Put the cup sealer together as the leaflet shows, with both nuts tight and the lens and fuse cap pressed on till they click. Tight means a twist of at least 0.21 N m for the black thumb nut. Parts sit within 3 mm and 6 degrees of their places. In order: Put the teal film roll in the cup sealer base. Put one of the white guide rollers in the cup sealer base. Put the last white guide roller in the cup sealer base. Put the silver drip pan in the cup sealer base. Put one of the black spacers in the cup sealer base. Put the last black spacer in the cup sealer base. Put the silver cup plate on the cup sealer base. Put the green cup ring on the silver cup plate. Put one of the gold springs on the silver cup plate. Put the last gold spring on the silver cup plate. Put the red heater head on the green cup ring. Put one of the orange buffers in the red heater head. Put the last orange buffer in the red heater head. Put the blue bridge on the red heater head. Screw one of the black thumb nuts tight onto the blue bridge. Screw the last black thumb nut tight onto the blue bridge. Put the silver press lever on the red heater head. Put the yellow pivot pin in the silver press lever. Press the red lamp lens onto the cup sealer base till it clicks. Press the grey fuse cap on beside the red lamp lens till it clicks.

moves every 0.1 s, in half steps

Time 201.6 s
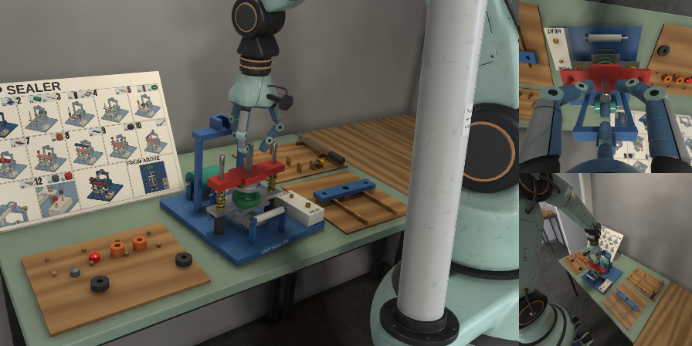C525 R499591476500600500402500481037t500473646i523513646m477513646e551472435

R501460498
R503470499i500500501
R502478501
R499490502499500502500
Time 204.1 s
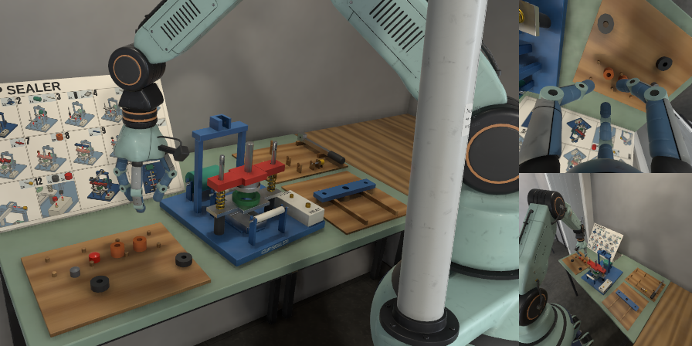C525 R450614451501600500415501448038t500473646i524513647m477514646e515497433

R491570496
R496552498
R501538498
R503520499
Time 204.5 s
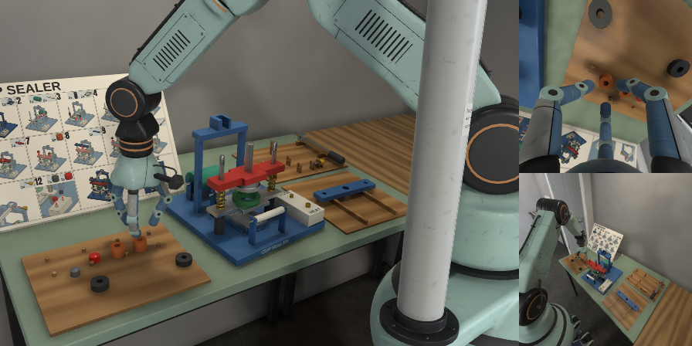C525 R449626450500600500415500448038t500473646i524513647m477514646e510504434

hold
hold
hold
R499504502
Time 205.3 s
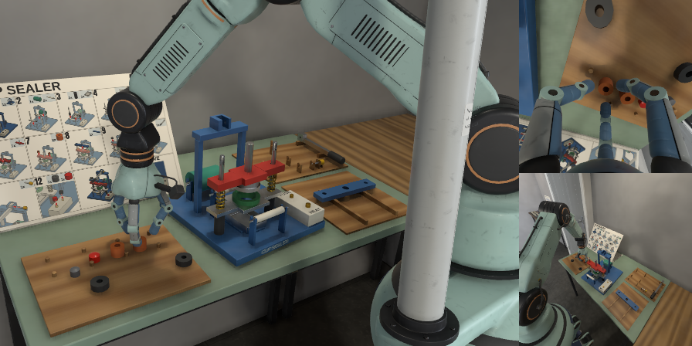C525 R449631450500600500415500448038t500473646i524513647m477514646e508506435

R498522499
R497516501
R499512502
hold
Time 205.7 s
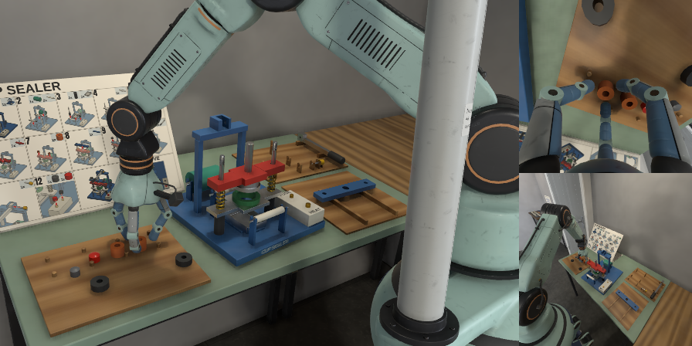C525 R448634451500600500415500448038t500473646i524513647m477514646e507509435

hold
hold
Rt500504501i495498500m504498501
hold
Rt500504500i495497500m504497500
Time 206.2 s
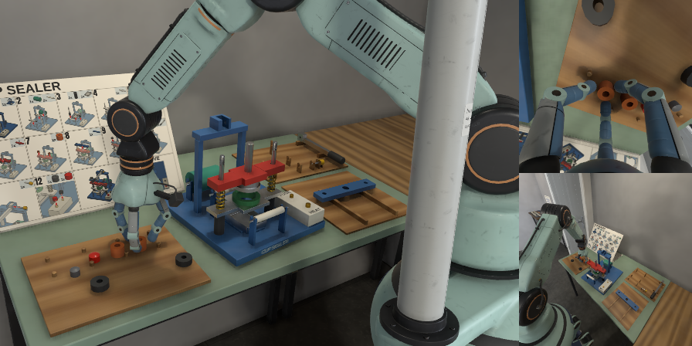C525 R448634451500600500415500448031t500476647i520512647m479512647e507509435

Rt500506500i495497500m505497500
Rt500506500i495497500m505497500
Rt500505500i495497500m505497500
Rt500501500i497498500m506497500
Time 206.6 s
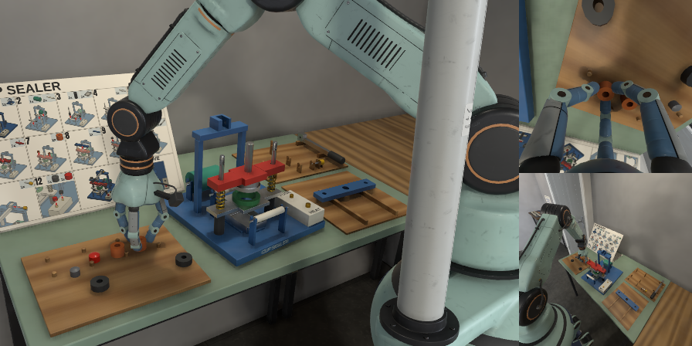C525 R448634451500600500415500448022t500481647i516509648m483510648e507509435

Rt500504498i495497497m505497497
Rt500508496i490494494m510494494
Rt500509496i489494494m510494494
hold
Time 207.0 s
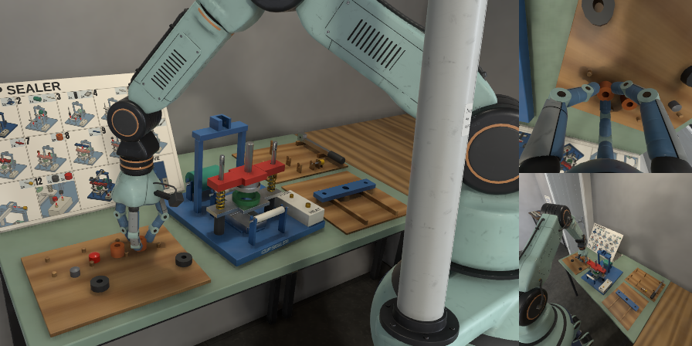C525 R448634451500600500415500448020t500482646i516509647m484509647e507509435

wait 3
R500502500
hold
hold
R499484497
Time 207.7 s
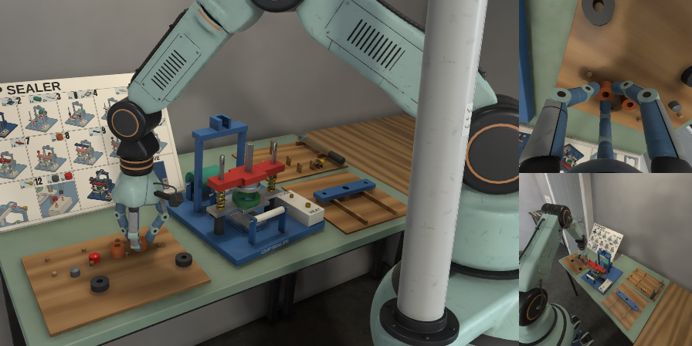C525 R448635451500600500415500448020t500482646i516509647m484508647e507509435

R499464497
R501444498
R500426500
R505416504500502500500
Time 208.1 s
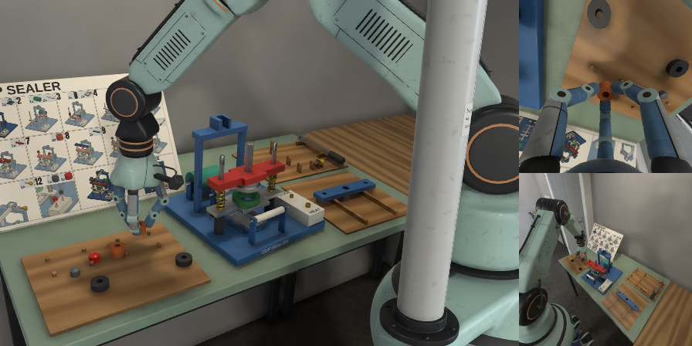C525 R448623450500600500415500448020t500482646i516509647m484508647e511502434

R510410507500504500500
R520408510500508500500t500509496i488493494m511495495
R530410512498514499500t500510496i487492493m513494494
R541416516499520497500t500511495i486491492m514494493
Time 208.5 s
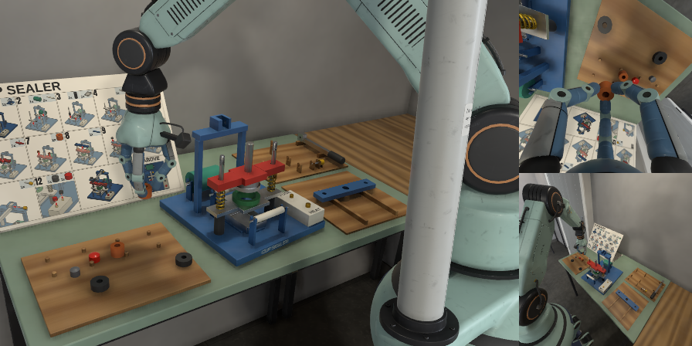C525 R453603452499600500411499454020t500482646i516509647m485509647e521490432

R549422518501524498500m514493493
R557424519500526500500i485491492
R565426523498526499500
R566436524499522497500
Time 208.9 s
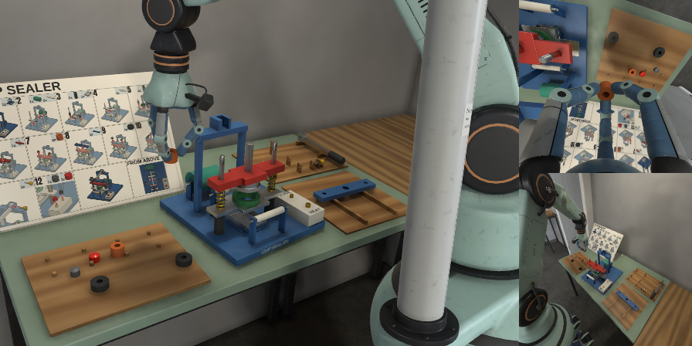C525 R465587456499600500404499471019t500482646i516509647m485509647e535479431

R568450525501518498500
R570470525501512498500
R572488526499506497500
R561508526
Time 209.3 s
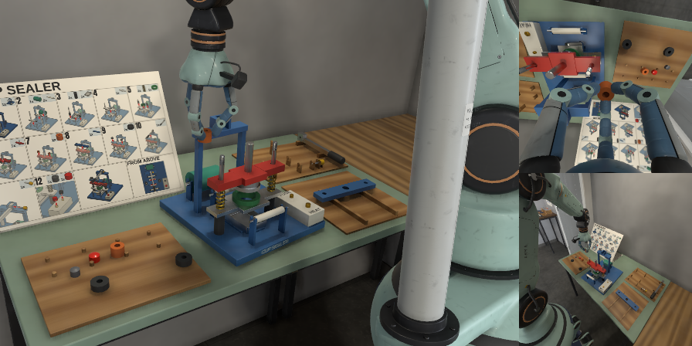C525 R480579462500600500402500480019t500482646i516509647m485509647e547472429

R546522520500502500500
R524528510
R508526502
R500522500
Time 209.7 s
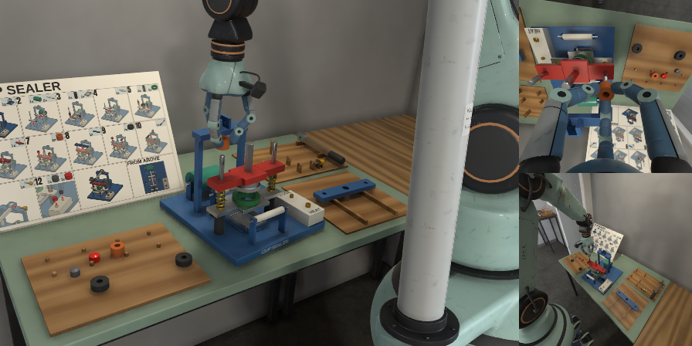C525 R486584465499600500402499481019t500482646i516509647m485509647e549472430

R500516500
hold
hold
hold
R500502500
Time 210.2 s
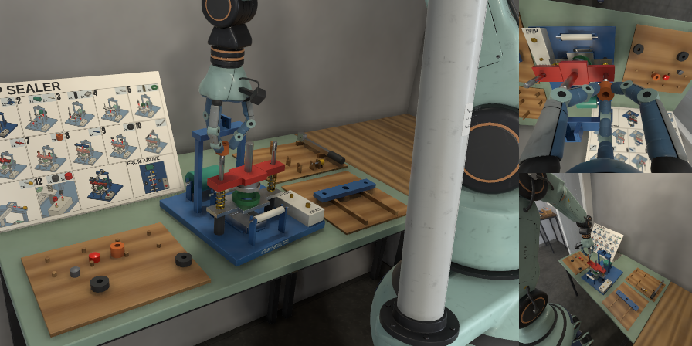C525 R486586465500600500402500481019t500482646i516509647m485509647e548472431

R500504500
R500506500
R500506500
R500508500
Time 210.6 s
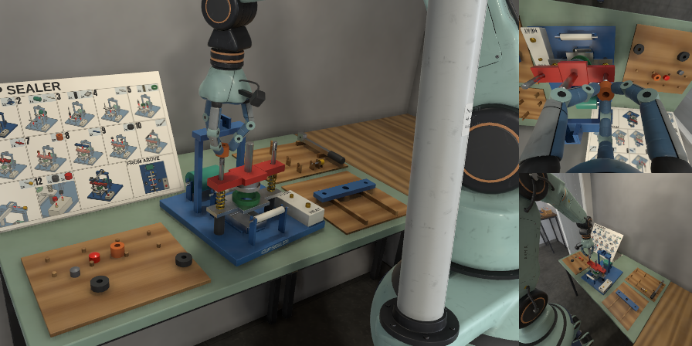C525 R486588465500600500402500481019t500482646i516509647m485509647e548472431

R500510500
R500514500
R500516500
R500516500
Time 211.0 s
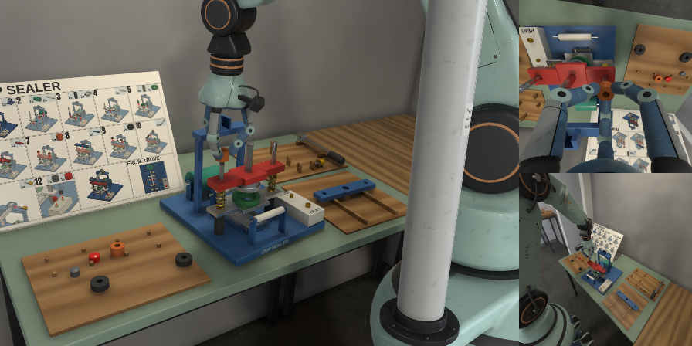C525 R486590465500600500402500481019t500482646i516509647m485509647e546473432

R501514498
R501510498
R500508500
hold
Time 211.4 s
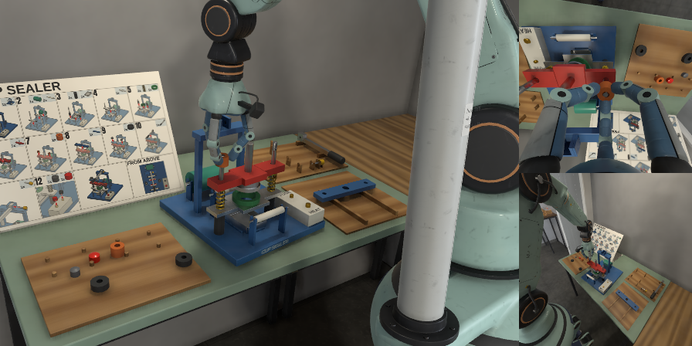C525 R486593464500600500402500481019t500482646i516509647m485509647e545474433

R499504502
hold
R500502500
hold
hold
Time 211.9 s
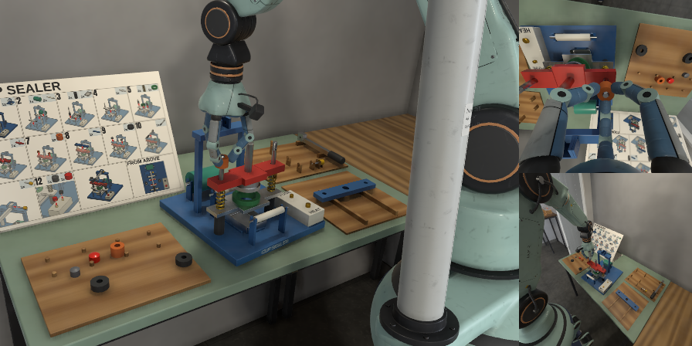C525 R486593465500600500402500481019t500482646i516509647m485509647e545474433

hold
R500504500
R500508500
R500514500
R499516502
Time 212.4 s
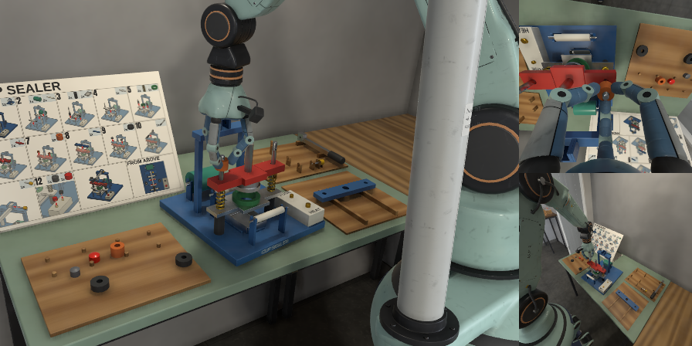C525 R486595464500600500402500481019t500482646i516509647m485509647e544475434

R499516502
R500516500
R500516500
R500516500
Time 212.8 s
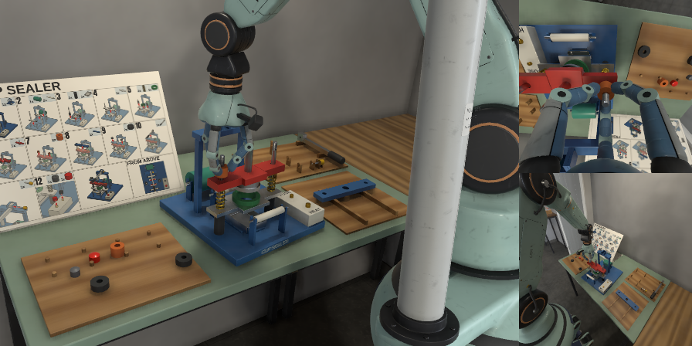C525 R486599465500600500402500481019t500482646i516509647m485509647e542476435

R500512500
R501508498
hold
hold
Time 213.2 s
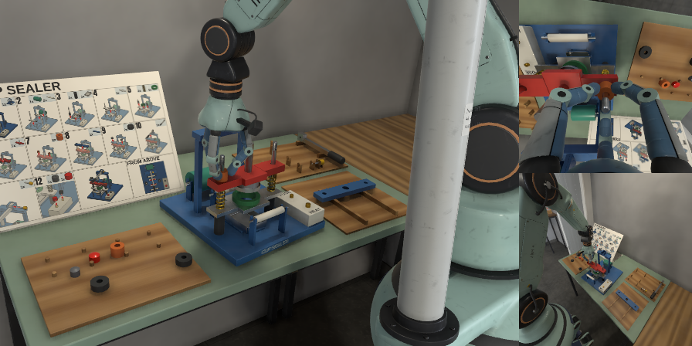C525 R486601464500600500402500481019t500482646i516509647m485509647e541477435

hold
Rt500505498i492496496m507497497
Rt500501500i499500500m501500500
Rt500498500i502501500m498501500
Rt500496500i504502500m497502500
Rt500491499i508504499m492505499
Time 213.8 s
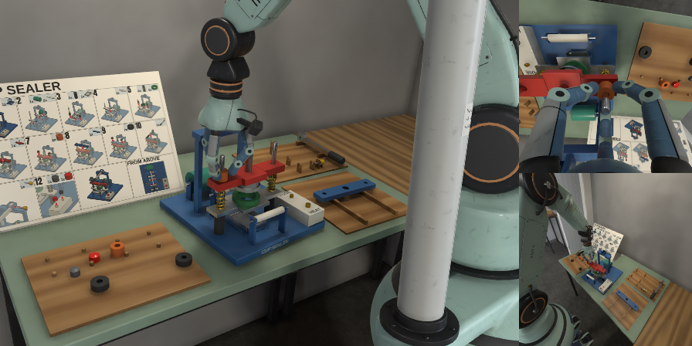C525 R486601464500600500402500481026t500479646i518510647m482510647e541477435

Rt500491500i508504500m492505500
Rt500495500i505503500m494503500
Rm498501500
R500498500
